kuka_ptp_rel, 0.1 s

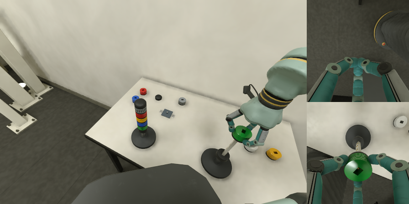R joints 122 81 -108 142 -115 117 -28, 281 -348 1009, 0 0 -100, -66 -75 0, 43, tips 0 -29 146, 26 15 146, -27 15 146. L joints 122 77 -91 120 -128 147 -103, 329 402 1112, 0 1 -100, 0 -100 -1, 0, tips 0 6 146, 5 -2 147, -5 -2 146. Torso joints 354. Base. Head -10 45. Camera 103 -14 1391, 69 -12 -71, -18 -98 0

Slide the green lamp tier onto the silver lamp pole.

R: PTP_REL {A1 -0.72, A2 0.15, A3 -0.33, A4 0.23, A5 -0.49, A6 -0.78, A7 0.42}
R: GRIP(28.6)
L: GRIP(50.1)
